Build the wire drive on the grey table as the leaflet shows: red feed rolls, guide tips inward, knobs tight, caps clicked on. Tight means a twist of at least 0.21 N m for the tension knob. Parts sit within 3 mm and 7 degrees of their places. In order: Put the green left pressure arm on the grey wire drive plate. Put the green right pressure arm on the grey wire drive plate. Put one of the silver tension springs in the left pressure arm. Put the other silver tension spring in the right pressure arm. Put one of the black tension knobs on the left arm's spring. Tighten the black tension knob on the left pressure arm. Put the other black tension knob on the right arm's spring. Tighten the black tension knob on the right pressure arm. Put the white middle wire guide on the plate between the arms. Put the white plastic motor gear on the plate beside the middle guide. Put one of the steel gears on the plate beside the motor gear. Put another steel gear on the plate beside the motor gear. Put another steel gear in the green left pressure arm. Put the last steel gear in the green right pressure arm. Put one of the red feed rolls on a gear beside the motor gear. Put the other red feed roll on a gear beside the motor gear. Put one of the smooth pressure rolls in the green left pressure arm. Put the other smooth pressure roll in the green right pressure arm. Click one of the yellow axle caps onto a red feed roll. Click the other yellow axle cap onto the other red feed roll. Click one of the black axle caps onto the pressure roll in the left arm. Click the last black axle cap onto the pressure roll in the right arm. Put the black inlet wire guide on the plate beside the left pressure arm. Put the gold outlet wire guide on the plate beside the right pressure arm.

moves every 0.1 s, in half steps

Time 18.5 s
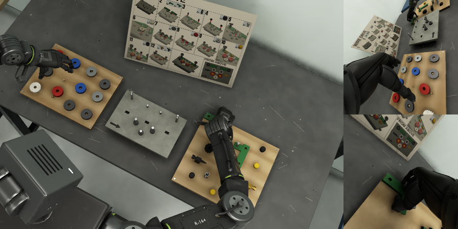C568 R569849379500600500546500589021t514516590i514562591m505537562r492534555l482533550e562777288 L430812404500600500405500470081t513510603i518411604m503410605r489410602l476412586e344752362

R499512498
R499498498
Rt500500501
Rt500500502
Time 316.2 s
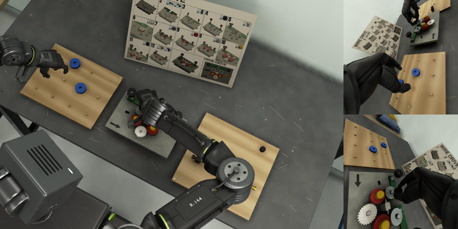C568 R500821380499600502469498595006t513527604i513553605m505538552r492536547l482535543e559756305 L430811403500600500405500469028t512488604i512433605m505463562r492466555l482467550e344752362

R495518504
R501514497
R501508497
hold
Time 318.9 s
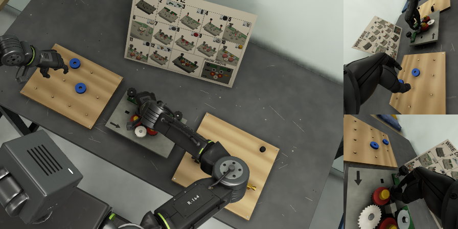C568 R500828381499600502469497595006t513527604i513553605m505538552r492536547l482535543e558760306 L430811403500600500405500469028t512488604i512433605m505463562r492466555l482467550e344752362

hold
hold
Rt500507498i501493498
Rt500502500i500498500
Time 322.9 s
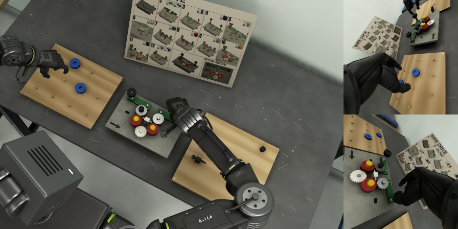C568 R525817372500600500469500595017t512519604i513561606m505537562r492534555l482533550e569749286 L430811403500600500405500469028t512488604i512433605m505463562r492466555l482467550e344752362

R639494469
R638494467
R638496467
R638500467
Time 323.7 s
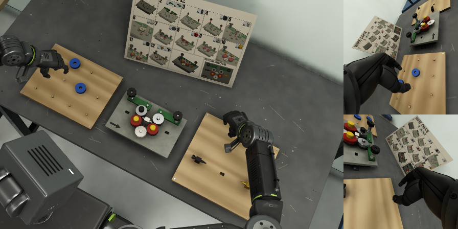C568 R574817361499600501470498595016t512519604i513560606m505537562r492534555l482533550e572752269 L431811403500600500405500469028t512488604i512433605m505463562r492466555l482467550e344752362

R635522468
R627530470
R616540474
R598548477501500497500
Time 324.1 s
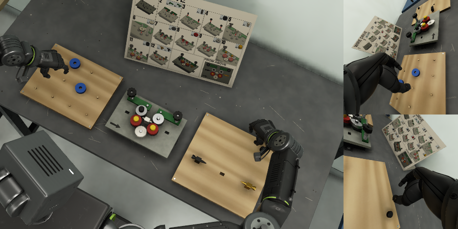C568 R593820357499600501469498595016t512519604i513560606m505537562r492534555l482533550e571756272 L431811403500600500405500469028t512488604i512433605m505463562r492466555l482467550e344752362

R576556480
R554558485501500497500
R532558490
R517550495
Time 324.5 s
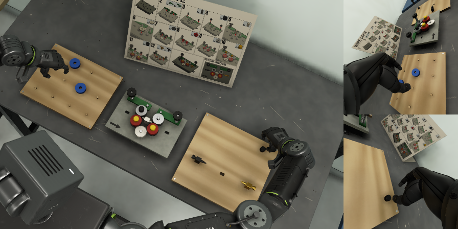C568 R607830354499600502469497595016t512519604i513560606m505537562r492534555l482533550e569764281 L431811403500600500405500469028t512488604i512433605m505463562r492466555l482467550e344752362

R506540498
R500528500
R497518499500500500500
hold
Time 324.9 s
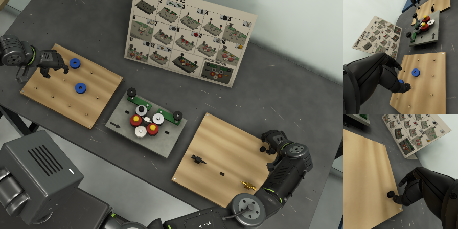C568 R608836354499600502469498595016t512519604i513560606m505537562r492534555l482533550e566768285 L431811403500600500405500469028t512488604i512433605m505463562r492466555l482467550e344752362

R497502499
hold
hold
hold
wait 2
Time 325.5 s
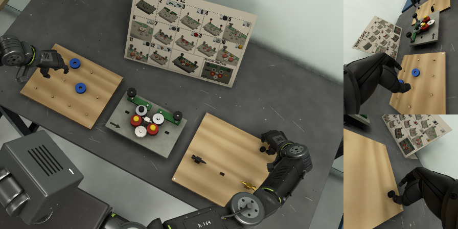C568 R608837354499600502469497595016t512519604i513560606m505537562r492534555l482533550e566768285 L431811403500600500405500469028t512488604i512433605m505463562r492466555l482467550e344752362

R495498497
hold
hold
R497498499
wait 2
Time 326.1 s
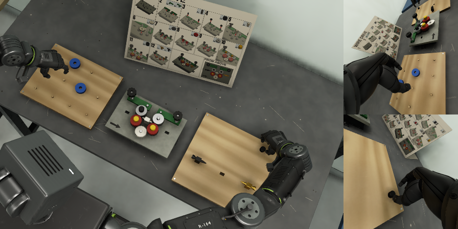C568 R607837354499600502469497595016t512519604i513560606m505537562r492534555l482533550e566768285 L431811403500600500405500469028t512488604i512433605m505463562r492466555l482467550e344752362

hold
R497508499
R498520501
R497532499
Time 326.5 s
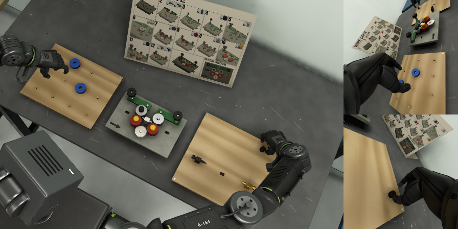C568 R608839354499600502469497595016t512519604i513560606m505537562r492534555l482533550e565769286 L431811403500600500405500469028t512488604i512433605m505463562r492466555l482467550e344752362

R499536498
R499530498
R497522499
R495512497
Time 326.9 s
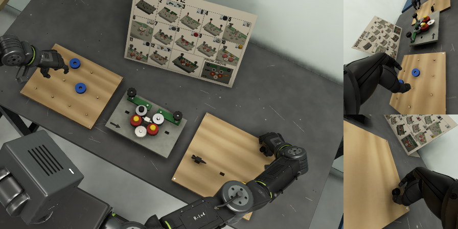C568 R608844354499600502469497595016t512519604i513560606m505537562r492534555l482533550e561774294 L431811403500600500405500469028t512488604i512433605m505463562r492466555l482467550e344752362

hold
hold
Rt501501501i500496500
Rt500507501i500491500
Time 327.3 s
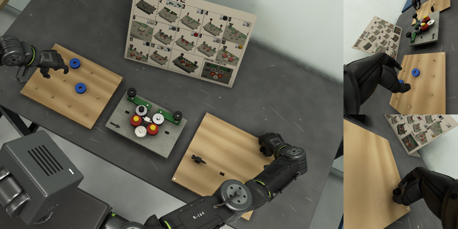C568 R608844354499600502469497595015t513520605i513558606m505537562r492534555l482533550e560774295 L431811403500600500405500469028t512488604i512433605m505463562r492466555l482467550e344752362

hold
Rt501507498i501493498
Rt501511497i502489497m500500497r500500498l500500498
Rt501512496i502488496l501500498
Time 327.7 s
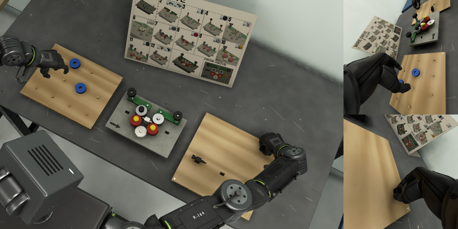C568 R608844354499600502469498595007t513525604i513552605m505537561r492534555l482533549e560774295 L431811403500600500405500469028t512488604i512433605m505463562r492466555l482467550e344752362

Rr500500497
R497498497m500500497l501501498
Rr500500498l500500498
Rm500500497r500500498l500500498
hold
Rm500500498r500500498l500500498
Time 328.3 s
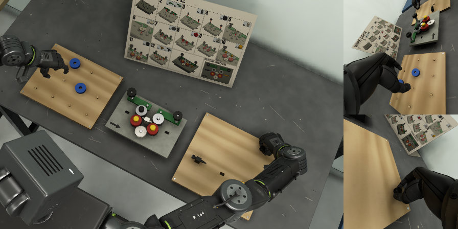C568 R608844354499600502469498595006t513526604i513551605m506537556r492533550l482533545e560774295 L431811403500600500405500469028t512488604i512433605m505463562r492466555l482467550e344752362

hold
R497488497m500500498r500501498l500501499
R497470497
R493442498
R483414499e547436416
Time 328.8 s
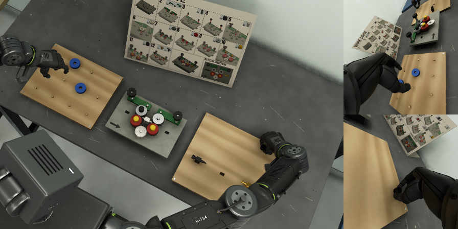C568 R607841355499600502469498595006t513526604i513551605m506537554r492534548l482534544e564771289 L431811403500600500405500469028t512488604i512433605m505463562r492466555l482467550e344752362

R463398503m500501499r499501499l500501499e544424413
R437394507
R412406513
R390422518
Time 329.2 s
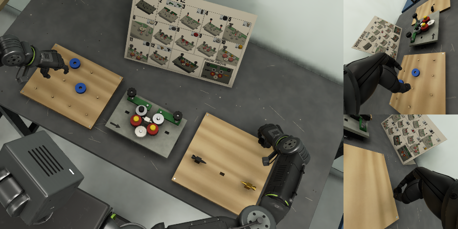C568 R600825356500600502470498595006t513526604i513551605m506538553r491535548l482535543e571759274 L431811403500600500405500469028t512488604i512433605m505463562r492466555l482467550e344752362

R379440522
R371454524
R367468525e504468492
R366478526e502472506
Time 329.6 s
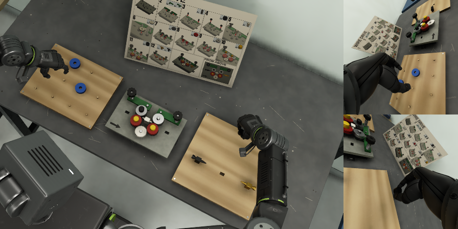C568 R582817360500600502470498595006t513526604i513551605m506538553r491535548l482535543e572753268 L431811403500600500405500469028t512488604i512433605m505463562r492466555l482467550e344752362

R366486526
R366492526
R364496526
R364500526
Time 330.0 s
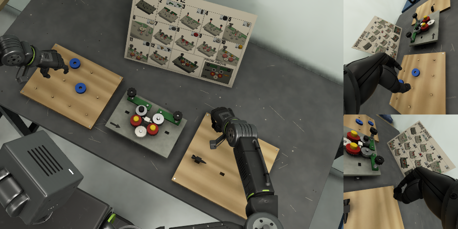C568 R557815365499600502469498595006t513526604i513551605m506538553r491535548l482535543e572750271 L431811403500600500405500469028t512488604i512433605m505463562r492466555l482467550e344752362

R366502526
R368504527
R374506525e484500570
R381508523
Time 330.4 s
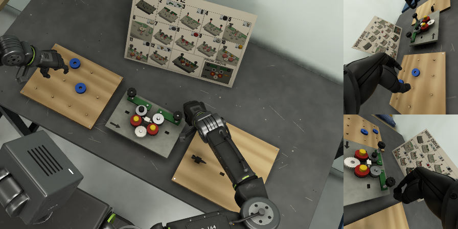C568 R536816370499600502469498595006t513526604i513551605m506538553r491535548l482535543e570749281 L430811403500600500405500469028t512488604i512433605m505463562r492466555l482467550e344752362

R395510519502500499500
R409514516
R425518513
R442524510
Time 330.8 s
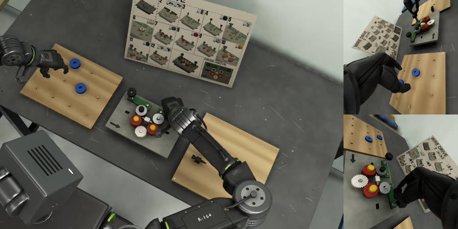C568 R520818373500600502469498595006t513526604i513551605m506538553r491535548l482535543e567752290 L430811403500600500405500469028t512488604i512433605m505463562r492466555l482467550e344752362

R459526504
R479526500
R491520499
R499514498
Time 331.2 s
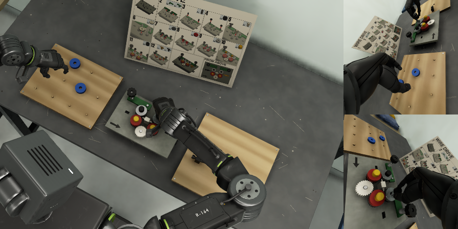C568 R514822374500600503469497595006t513526604i513551605m506538553r491535548l482535543e566755294 L430811403500600500405500469028t512488604i512433605m505463562r492466555l482467550e344752362

R501508497
R501504497
hold
hold
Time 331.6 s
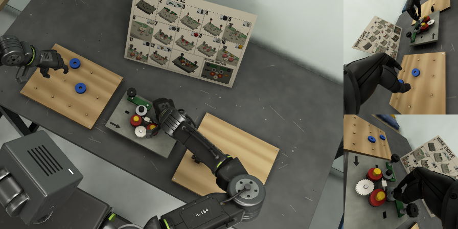C568 R515823374500600503469497595006t513526604i513551605m506538553r491535548l482535543e566756294 L430811403500600500405500469028t512488604i512433605m505463562r492466555l482467550e344752362

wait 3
R501500497
hold
hold
R501502496
R503504495
R503508495499500503500
R501512497
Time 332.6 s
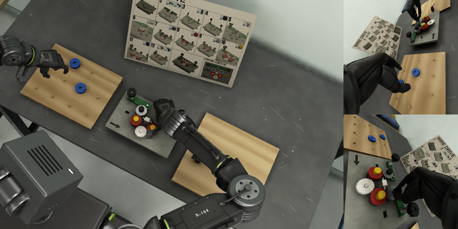C568 R515824374499600503469497595006t513526604i513551605m506538553r491535548l482535543e566756294 L430811403500600500405500469028t512488604i512433605m505463562r492466555l482467550e344752362

R501514497
R499514498500500500500
R499514498
R499514498
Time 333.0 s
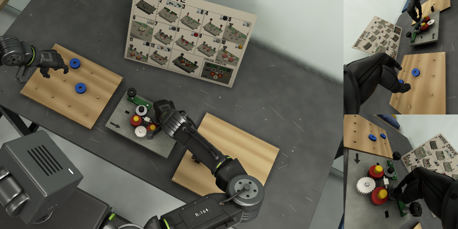C568 R515826374499600502469498595006t513526604i513551605m506538553r491535548l482535543e565758294 L430811403500600500405500469028t512488604i512433605m505463562r492466555l482467550e344752362

R501512497
R501496497
hold
hold
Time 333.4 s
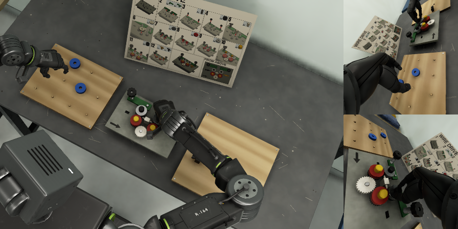C568 R515827374499600502469498595006t513526604i513552605m506538553r491535548l482535543e565758294 L430811403500600500405500469028t512488604i512433605m505463562r492466555l482467550e344752362

hold
hold
hold
R501500496
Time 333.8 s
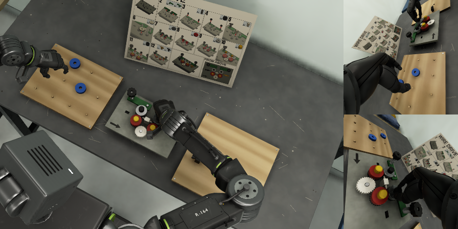C568 R515826374499600502469497595006t513526604i513552605m506538553r491535548l482535543e565758294 L430811403500600500405500469028t512488604i512433605m505463562r492466555l482467550e344752362

R501502497
R501504497
R501506497
R499508496
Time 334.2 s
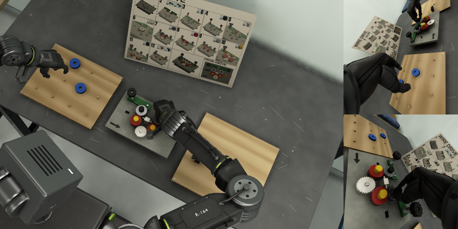C568 R515827374499600502469497595006t513526604i513552605m506538553r491535548l482535543e565758294 L430811403500600500405500469028t512488604i512433605m505463562r492466555l482467550e344752362

R501498497
hold
R501496497
hold
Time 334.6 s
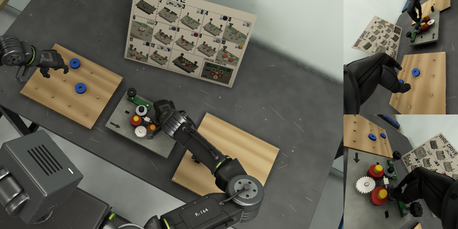C568 R515827374499600502469498595006t513526604i513552605m506538553r491535548l482535543e565758294 L430811403500600500405500469028t512488604i512433605m505463562r492466555l482467550e344752362

hold
Rt501509498i502488496r500501499
hold
R501496497
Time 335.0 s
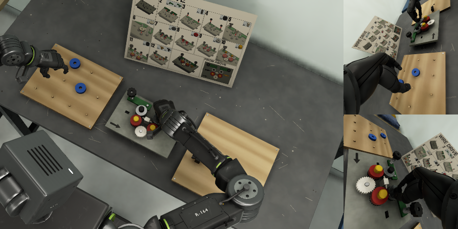C568 R515827374499600502469497595006t513526604i513552605m506538553r491536547l482535543e565758294 L430811403500600500405500469028t512488604i512433605m505463562r492466555l482467550e344752362

R499492498
hold
hold
hold
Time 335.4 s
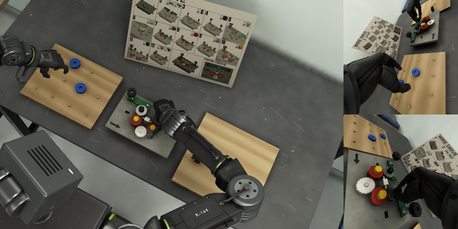C568 R515826374499600502469497595006t513525605i513551605m506538553r491536547l482535543e565758294 L430811403500600500405500469028t512488604i512433605m505463562r492466555l482467550e344752362

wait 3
R499502496
R499504496
R499508496
R499508498
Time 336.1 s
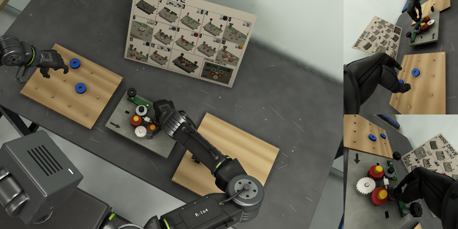C568 R515827374499600502469497595006t513525605i513551605m506538553r491536547l482535543e565758294 L430811403500600500405500469028t512488604i512433605m505463562r492466555l482467550e344752362

R501508497
hold
hold
R499500496
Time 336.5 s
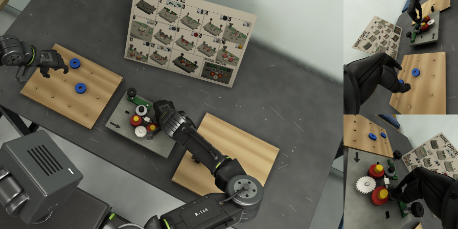C568 R515828374499600502469497595006t513525605i513551605m506538553r491536547l482535543e565759294 L430811403500600500405500469028t512488604i512433605m505463562r492466555l482467550e344752362

R499500496
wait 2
Rt500505499i501494499
Rt500501500i500500501
Rt500499500i500501500
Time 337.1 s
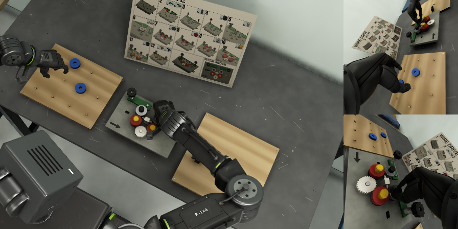C568 R515828374499600502469497595008t513525605i513552606m506538553r491536547l482535543e565759294 L430811403500600500405500469028t512488604i512433605m505463562r492466555l482467550e344752362

Rt500498500i500501499
Rt500498500i500502499
Rt500497500i500502500
Rt500497500i500503500
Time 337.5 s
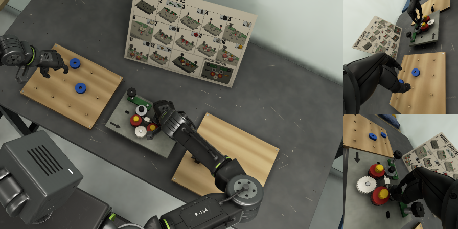C568 R515828374499600502469498595011t513522605i513555605m506538553r491536547l482535543e565759294 L430811403500600500405500469028t512488604i512433605m505463562r492466555l482467550e344752362

Rm500499504r500500503l500500502
Ri499502500m500498506r500499503l500499503
Ri499502500m500499506r500498506l501498505
R499492498499500498500m500500505r500499503
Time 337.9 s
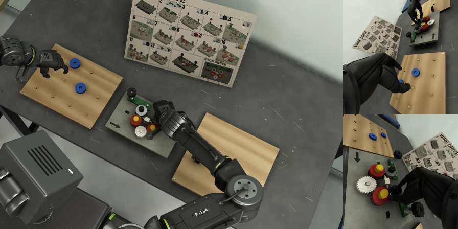C568 R515828374499600502469497595014t513520605i513557605m506536558r491535551l482534546e565759294 L430811403500600500405500469028t512488604i512433605m505463562r492466555l482467550e344752362

R499482498497500497500r500500503l500500502
R501474497495500497500r500500502l500500502
R502470493m499500501
R503476484r500500502
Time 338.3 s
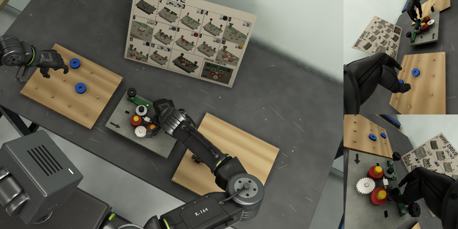C568 R515825374500600500469500595014t513520605i512558605m506537561r491534554l482533549e565757294 L430811403500600500405500469028t512488604i512433605m505463562r492466555l482467550e344752362

R506486473m500500501r500500501
R507498470
R508506479
R503514489
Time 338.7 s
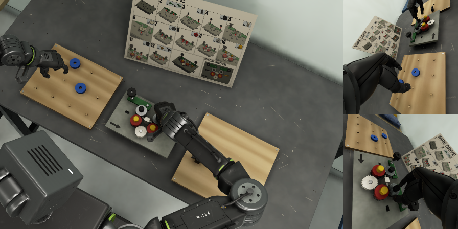C568 R516823370500600500469500595014t513520605i512558605m505536562r492534555l482533550e567756291 L430811403500600500405500469028t512488604i512433605m505463562r492466555l482467550e344752362

R501518496
R499520498
R501524496
R503526495
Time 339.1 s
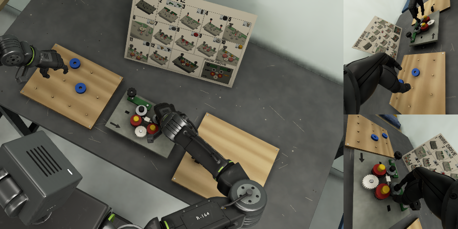C568 R516825370500600501469499595014t513520605i512557605m506536562r492534555l482533550e567757291 L430811403500600500405500469028t512488604i512433605m505463562r492466555l482467550e344752362

hold
hold
Ri500502502
hold
Ri500503502
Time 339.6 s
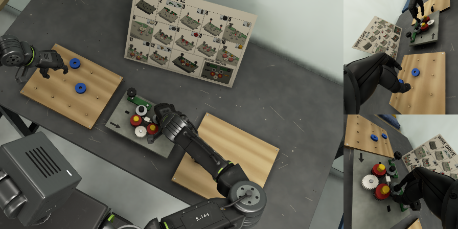C568 R516825370499600502469498595013t513520605i513556604m506537562r492534555l482533550e567758291 L430811403500600500405500469028t512488604i512433605m505463562r492466555l482467550e344752362

R502520493
R502508493i500504502
R504492492i500505502
R510480491e503480497
R518468484497502499500t500501500e508474485
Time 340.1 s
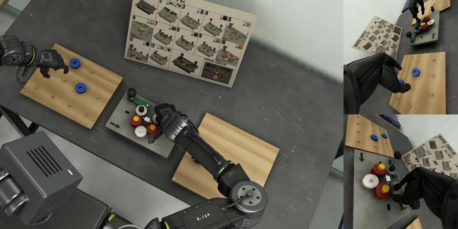C568 R516824370500600501469499595015t513520605i513560606m506537562r492534555l482533550e567757290 L431811403500600500405500469028t512488604i512433605m505463562r492466555l482467550e344752362

R537464465500514500500i500499500e517478455
R560468443503528501500i500497499e524484423
R580480429504540501500
R592490420504544501500
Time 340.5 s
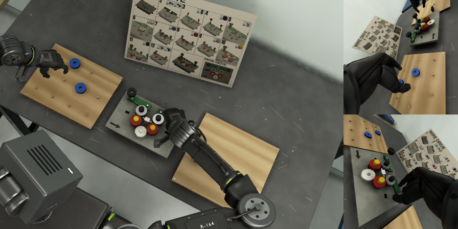C568 R525819363500600502481498598013t513521605i513558606m506537562r492534555l482533550e570754279 L430811403500600500405500469028t512488604i512433605m505463562r492466555l482467550e344752362

R596500419504546501500
R594508420504546499500
R586516427504546499500
R574526435504546499500
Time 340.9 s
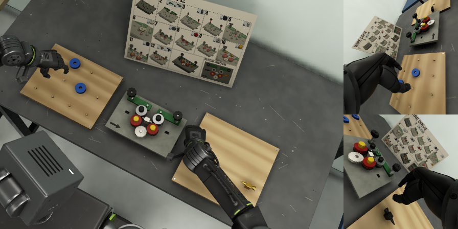C568 R540820350500600505507495600013t513521605i513558606m506537562r492534555l482533550e572754261 L431811403500600500405500469028t512488604i512433605m505463562r492466555l482467550e344752362

R557538448506546498500
R542546461506546498500
R528550474503546497500
R516548484504544499500
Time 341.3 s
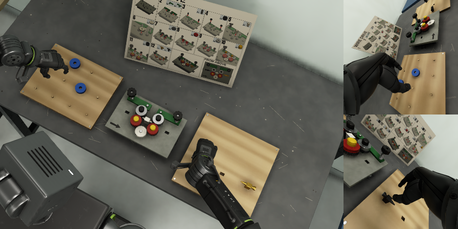C568 R549827343502600507533493594013t513521605i513558606m506537562r492534555l482533550e571757254 L431811403500600500405500469028t512488604i512433605m505463562r492466555l482467550e344752362

R506538494504532499500
R503528497e500512519
R499518498
R499512496
